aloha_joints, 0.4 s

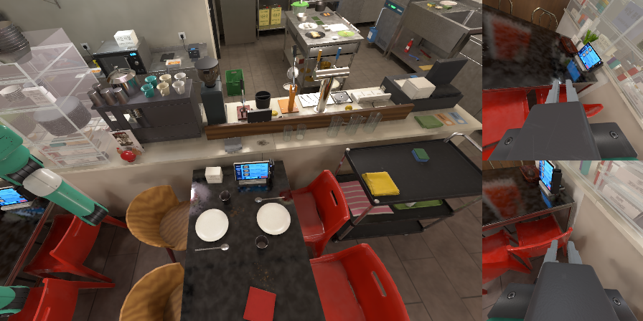R joints 11 -35 122 1 -36 -2, 273 -250 1026, 77 -14 -62, -17 -99 1, 20. L joints 26 -13 104 55 -51 -26, 388 217 1053, 86 -29 -43, 1 -82 57, 13. Torso joints 493. Base. Camera -930 9 2026, 21 -59 -78, -97 -25 -7
[0.454, -0.227, 1.817, 0.964, -0.883, -0.459, 0.16, 0.194, -0.609, 2.132, 0.025, -0.620, -0.040, 0.25, 0.493, 0.000, 0.000, 0.000]

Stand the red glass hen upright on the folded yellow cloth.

[0.454, -0.227, 1.817, 0.963, -0.884, -0.457, 0.16, 0.513, -0.578, 2.159, 0.121, -0.748, -0.486, 0.45, 0.493, 0.000, 0.000, 0.000]
